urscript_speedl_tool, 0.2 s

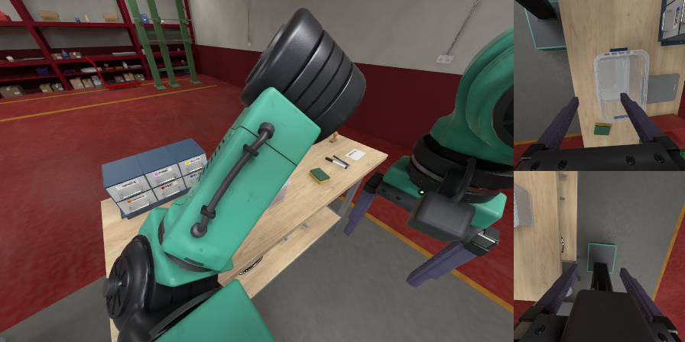R 181 250 125, 0 100 0, 61 0 -80, 80. L 73 315 490, -6 100 8, -61 -10 79, 80. Camera 621, 0 63 78, 100 0 0

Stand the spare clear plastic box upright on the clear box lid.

speedl(in_tool([0.000, 0.002, 0.000, 0.00, 0.00, 0.00]), a=5) # right
rq_move(0) # right
speedl(in_tool([0.078, -0.013, -0.108, 0.00, 0.00, 0.00]), a=5) # left
rq_move(0) # left
